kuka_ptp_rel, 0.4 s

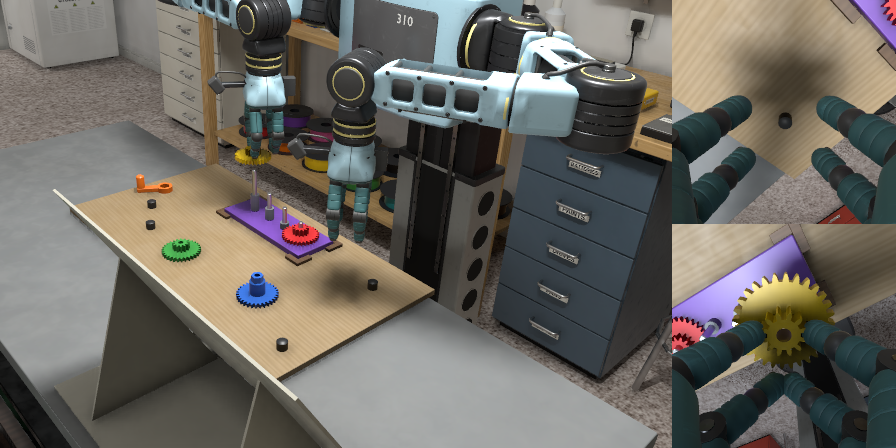R joints 99 35 -93 124 -82 88 27, 347 -71 145, 0 -1 -100, -48 -88 1, 20, tips 19 -18 130, 19 18 131, -19 5 130, -19 -5 130. L joints 93 59 -92 124 -89 90 -74, 394 193 123, 1 0 -100, -76 -65 -1, 37, tips 19 27 131, 19 -27 131, -19 -26 131, -19 26 131. Torso joints 729. Base. Camera 1020 806 608, -61 -62 -49, -73 68 4

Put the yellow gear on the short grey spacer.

R: PTP_REL {A1 -3.61, A2 -13.44, A3 -2.56, A4 -9.65, A5 -4.12, A6 -2.95, A7 2.25}
R: GRIP(5.4)
L: PTP_REL {A1 -1.21, A2 1.65, A3 -0.98, A4 -0.37, A5 -1.29, A6 -1.63, A7 -10.51}
L: GRIP(36.9)
